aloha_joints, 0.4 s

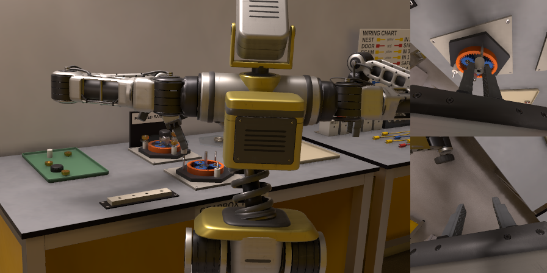R joints 78 82 -61 127 -81 104 -45, 319 -330 1021, 0 0 -100, 100 0 0, 50. L joints 87 71 -90 128 101 -69 -35, 340 183 953, 1 -40 -92, 100 2 0, 17. Torso joints 404. Base. Camera -1325 172 1409, 97 -3 -25, -2 -100 4
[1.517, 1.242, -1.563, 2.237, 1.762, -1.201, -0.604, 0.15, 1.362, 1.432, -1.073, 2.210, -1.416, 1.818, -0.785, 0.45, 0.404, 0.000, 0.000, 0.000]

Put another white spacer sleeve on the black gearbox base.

[1.505, 1.241, -1.567, 2.234, 1.751, -1.189, -0.613, 0.00, 1.363, 1.432, -1.074, 2.210, -1.415, 1.818, -0.785, 0.45, 0.404, 0.000, 0.000, 0.000]
